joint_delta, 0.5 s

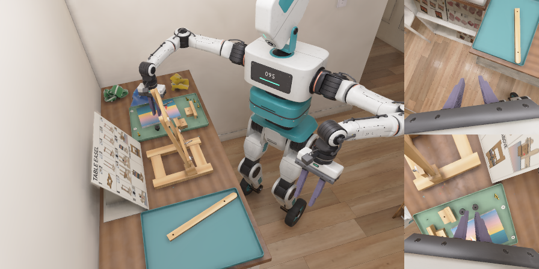R joints 119 71 -122 90 98 -85 -13, 456 -465 127, 2 -1 -100, 50 -87 2, 18. L joints 117 70 -104 103 94 -86 30, 490 381 208, 26 -1 -97, -4 -100 0, 42. Torso joints 380. Base. Camera 1070 554 1042, -48 -54 -69, -69 72 -9

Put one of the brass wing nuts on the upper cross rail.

R416428520342533539206500
